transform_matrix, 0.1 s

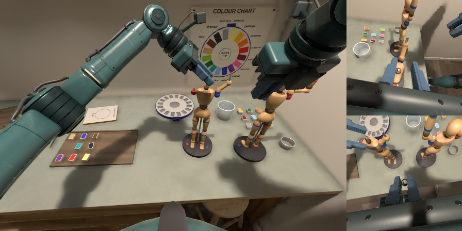R 414 -203 354, 42 3 -91, 8 -100 0, 14. L 532 -107 329, -10 -74 -67, -99 13 1, 30. Base. Head 0 41. Camera 113 0 547, 75 0 -66, 0 -100 0
right matrix: 0.905 0.078 0.419 0.414 0.069 -0.997 0.035 -0.203 0.421 -0.002 -0.907 0.354; gripper: 0.014
left matrix: -0.085 -0.991 -0.103 0.532 -0.664 0.133 -0.736 -0.107 0.743 0.005 -0.669 0.329; gripper: 0.030
base: 0.000 0.000 0.000
head: -0.002 0.720

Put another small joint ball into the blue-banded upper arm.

right matrix: 0.905 0.077 0.419 0.414 0.069 -0.997 0.034 -0.203 0.421 -0.002 -0.907 0.354; gripper: 0.000
left matrix: -0.085 -0.991 -0.105 0.526 -0.664 0.135 -0.736 -0.086 0.743 0.007 -0.669 0.339
